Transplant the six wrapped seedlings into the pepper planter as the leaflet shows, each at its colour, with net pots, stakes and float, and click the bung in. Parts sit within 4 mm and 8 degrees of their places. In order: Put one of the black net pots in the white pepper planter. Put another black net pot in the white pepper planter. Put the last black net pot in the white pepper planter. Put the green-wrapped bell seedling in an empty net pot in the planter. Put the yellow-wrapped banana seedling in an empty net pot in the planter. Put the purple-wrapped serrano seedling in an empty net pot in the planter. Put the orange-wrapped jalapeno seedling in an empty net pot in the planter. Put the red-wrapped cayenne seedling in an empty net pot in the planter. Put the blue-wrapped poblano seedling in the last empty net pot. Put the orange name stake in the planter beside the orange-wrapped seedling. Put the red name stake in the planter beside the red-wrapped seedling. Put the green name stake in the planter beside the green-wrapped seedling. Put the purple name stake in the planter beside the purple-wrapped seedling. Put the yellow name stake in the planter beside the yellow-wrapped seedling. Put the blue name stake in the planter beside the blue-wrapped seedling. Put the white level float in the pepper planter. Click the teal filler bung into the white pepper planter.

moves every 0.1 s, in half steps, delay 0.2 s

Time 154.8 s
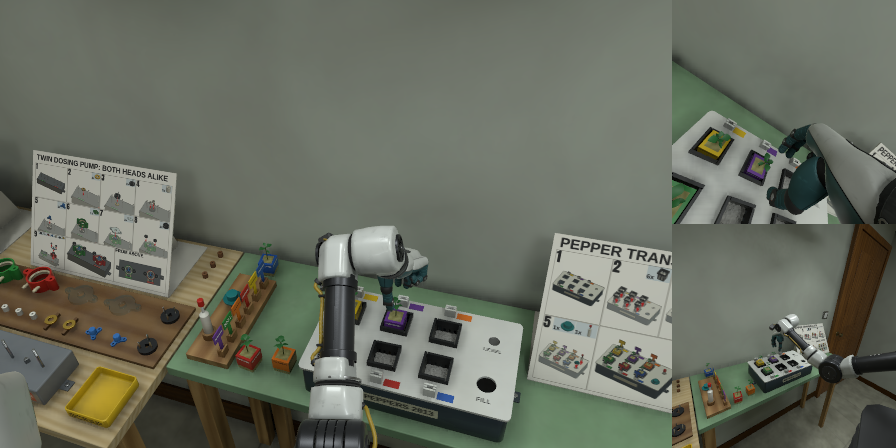C539 R519700444503600498543501590050t515514624i524579625m507580625r490540567l478539560e489683352

B496502534
B494502550
B492503562
B491503569
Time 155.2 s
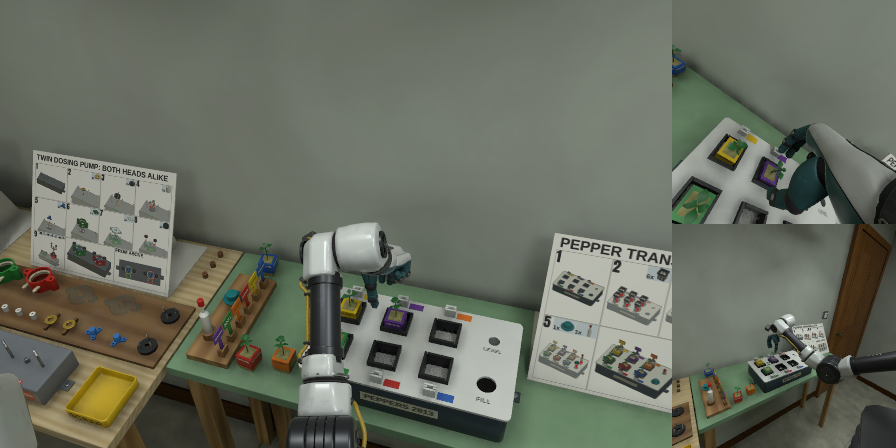C539 R505700449504600498535501594050t515514624i524579625m507580625r490540567l478539560e483683355

B491503570
B492503564
B494503554
B496502538
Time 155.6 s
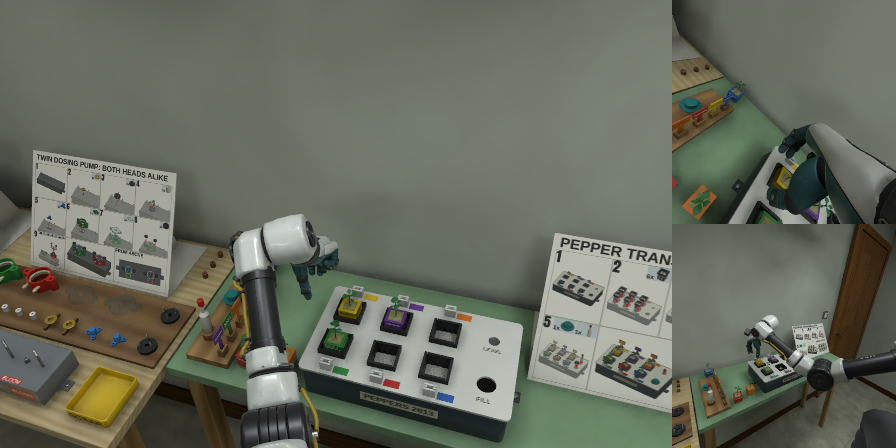C539 R470700455504600499517501599050t515514624i524579625m507580625r490540567l478539560e467683359

B498501520
hold
hold
hold
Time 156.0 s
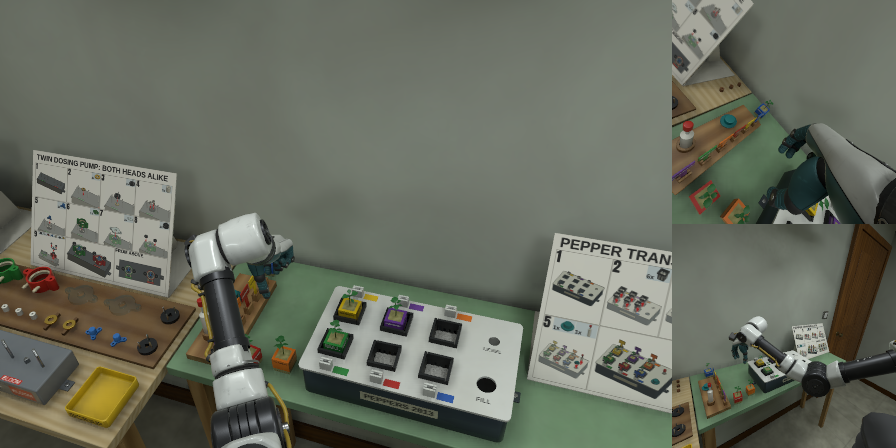C539 R457700456504600499509501600050t515514624i524579625m507580625r490540567l478539560e461683360

hold
hold
R500512486499506497500
R503532473499512494500
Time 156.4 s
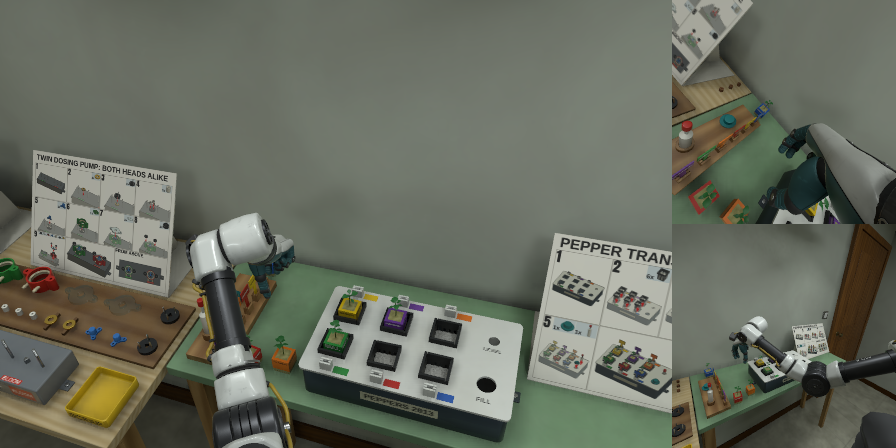C539 R458700456504600499510501600050t515514624i524579625m507580625r490540567l478539560e461683360

R506556458499520490500
R507566452499524487500
R507570449497526486500
R507566452498524489500
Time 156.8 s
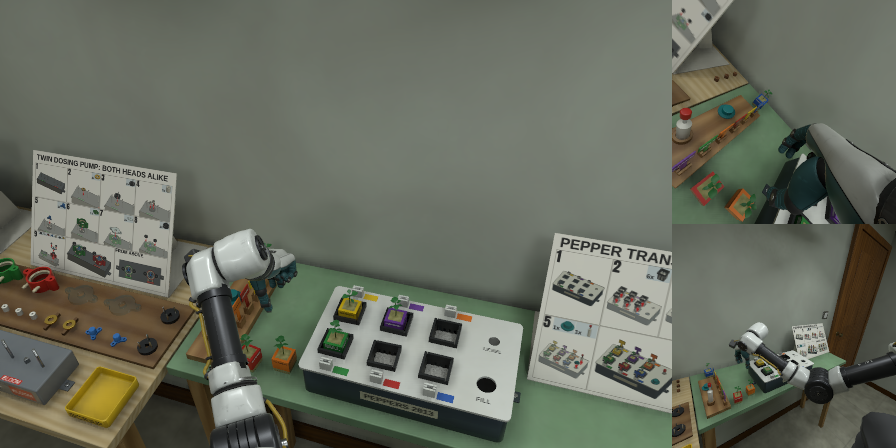C539 R459709450509600498521500598050t515514624i524579625m507580625r490540567l478539560e459690354

R506552461498520492500
R504538472497514493500
R502522482499510494500
R500512488
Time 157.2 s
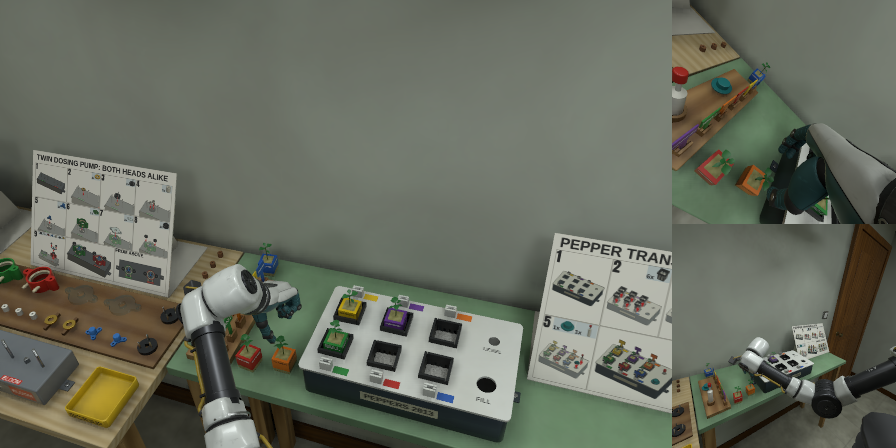C539 R461720443514599495533500594051t515514624i524579625m507580625r490540567l478539560e458695348

R500502493
hold
hold
R498510496
